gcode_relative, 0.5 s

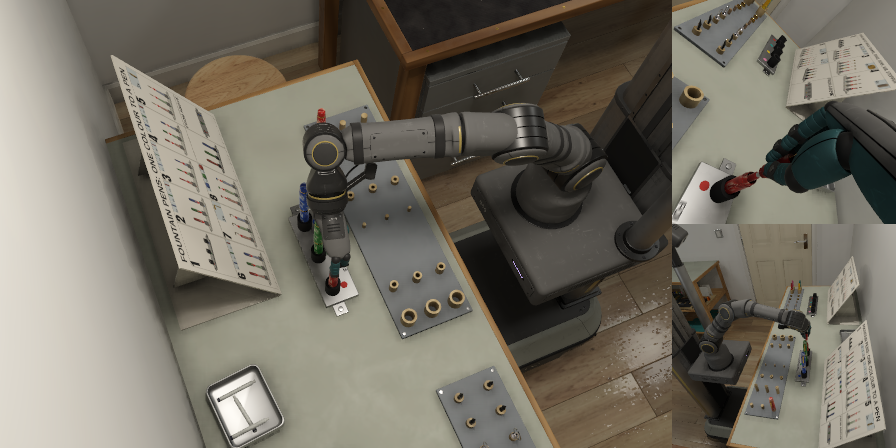R 556 47 990, 2 6 -100, 26 96 7, 1, tips 13 31 104, 18 42 105, 3 48 106. Base. Camera 776 476 2148, -19 -39 -90, -92 38 3

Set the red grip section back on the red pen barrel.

G91 G1 X-0.2 Y-1.0 Z-10.7 A0.0 B0.0 C0.0 S0.0
M100 (thumb) -1.1 -0.5 0.1
